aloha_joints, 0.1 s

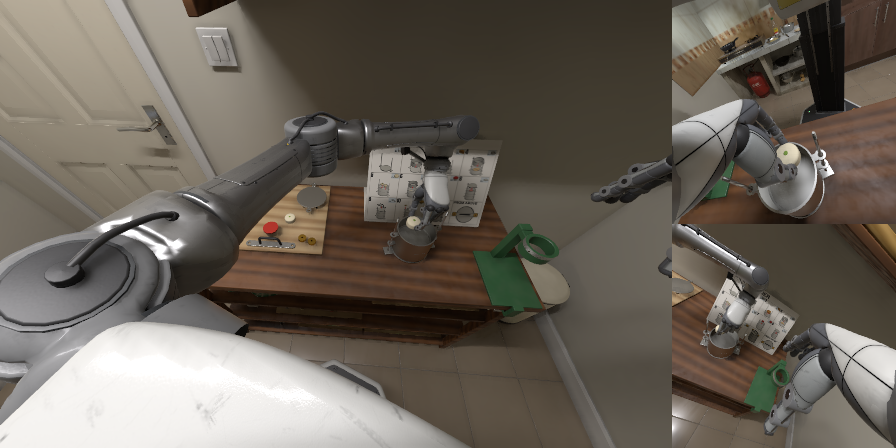R joints 59 82 -20 126 -93 90 -136, 464 -252 422, 0 0 -100, 97 25 0, 104, tips 9 -10 133, 25 112 135, 7 113 135, -11 113 131. L joints 78 21 -67 65 117 -98 -81, 598 2 158, -12 17 -98, 82 57 0, 20, tips 14 -25 134, 16 -74 135, 7 -49 68, -11 -47 60. Torso joints 727. Base. Head 25 51. Camera 125 30 659, 57 27 -78, 43 -90 0
[1.360, 0.366, -1.172, 1.135, 2.035, -1.713, -1.416, 0.19, 0.014, -0.025, 0.134, 0.016, -0.074, 0.135, 0.007, -0.049, 0.068, -0.011, -0.047, 0.060, 1.024, 1.426, -0.349, 2.206, -1.615, 1.563, -2.379, 1.00, 0.009, -0.010, 0.133, 0.025, 0.112, 0.135, 0.007, 0.113, 0.135, -0.011, 0.113, 0.131, 0.727, 0.000, 0.000, 0.000, 0.440, 0.890]

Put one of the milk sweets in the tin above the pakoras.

[1.355, 0.366, -1.186, 1.138, 2.030, -1.695, -1.423, 0.05, 0.013, -0.037, 0.131, 0.018, -0.063, 0.132, 0.007, -0.048, 0.068, -0.011, -0.047, 0.060, 1.019, 1.429, -0.346, 2.206, -1.614, 1.559, -2.381, 1.00, 0.009, -0.010, 0.133, 0.025, 0.112, 0.135, 0.007, 0.113, 0.135, -0.011, 0.113, 0.131, 0.727, 0.000, 0.000, 0.000, 0.440, 0.890]
